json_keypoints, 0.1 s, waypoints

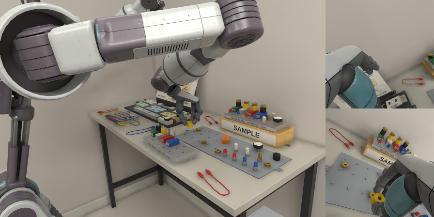R 618 -87 982, 4 -1 -100, 96 -28 4, 19, tips 22 39 153, 34 78 155, 9 78 154. L 752 159 1326, 0 0 -100, -100 0 0, 119, tips 22 14 152, 30 -130 154, 6 -130 154. Camera -125 -869 1372, 58 76 -29, 78 -62 -7
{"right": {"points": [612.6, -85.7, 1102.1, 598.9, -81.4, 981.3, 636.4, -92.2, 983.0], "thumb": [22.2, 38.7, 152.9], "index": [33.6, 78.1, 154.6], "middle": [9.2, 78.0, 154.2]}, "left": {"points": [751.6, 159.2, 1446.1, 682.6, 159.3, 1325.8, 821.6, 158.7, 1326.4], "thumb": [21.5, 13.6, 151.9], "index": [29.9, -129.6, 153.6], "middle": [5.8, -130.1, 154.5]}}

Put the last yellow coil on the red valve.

{"right": {"points": [565.2, -25.1, 1100.7, 557.6, -23.4, 980.3, 580.7, -30.9, 981.2], "thumb": [22.6, 46.7, 150.8], "index": [32.9, 73.4, 153.4], "middle": [9.0, 74.1, 153.0]}, "left": {"points": [749.6, 158.7, 1445.5, 682.3, 159.0, 1324.3, 821.2, 158.5, 1326.7]}}
